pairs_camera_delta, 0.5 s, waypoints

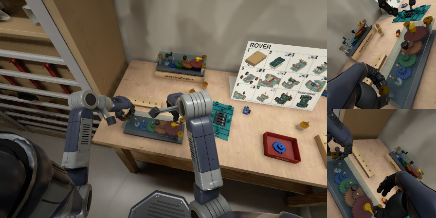R 39 22 619, 0 57 82, -22 -80 56, 29, tips 15 25 124, 24 69 125, 6 69 125, -10 40 66, -22 39 60. L -168 35 708, 0 57 82, -72 57 -40, 17, tips 16 -30 124, 24 -63 125, 6 -62 124, -10 -43 56, -22 -42 51. Base. Head 12 55. Camera 685, 0 -57 -82

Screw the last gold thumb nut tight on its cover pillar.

R: position x=+0 y=+0 z=+0 grip=-1 thumb thumb_x=+0 thumb_y=-1 thumb_z=+0 index index_x=+0 index_y=+0 index_z=+0 middle middle_x=+0 middle_y=+0 middle_z=+0 ring ring_x=+0 ring_y=+0 ring_z=+0 little little_x=+0 little_y=+0 little_z=+0 | L: position x=+1 y=+0 z=+1 rotation rx=-0.3 ry=+26.3 rz=+38.0 grip=-15 thumb thumb_x=+1 thumb_y=-20 thumb_z=-7 index index_x=-1 index_y=+8 index_z=-2 middle middle_x=+0 middle_y=+5 middle_z=-2 ring ring_x=+0 ring_y=+0 ring_z=+0 little little_x=+0 little_y=+0 little_z=+0 | base forward=+0 left=+0 turn_left=+0.0 | head pan=-0.1 tilt=-0.1
